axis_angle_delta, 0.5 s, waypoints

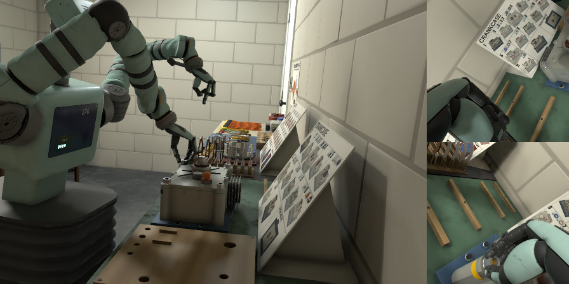R 363 172 978, 0 1 -100, 90 44 0, 7, tips 11 30 104, 20 47 105, 2 53 105. L 362 360 1141, 0 0 -100, -98 20 0, 0, tips 18 -37 67, 14 -40 105, 5 -37 62. Camera 742 -872 1241, -26 95 -18, 96 28 6

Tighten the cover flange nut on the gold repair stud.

right position: 0.2 -0.1 0.1; rotation: -0.82 -0.16 0.55 0.4; gripper: 1.0; thumb: 0.2 -0.6 0.1; index: -0.1 0.7 0.0; middle: 0.0 0.3 0.0
left position: 0.1 0.0 0.0; thumb: 0.0 0.0 0.0; index: 0.0 -0.1 0.0; middle: 0.0 0.0 0.0
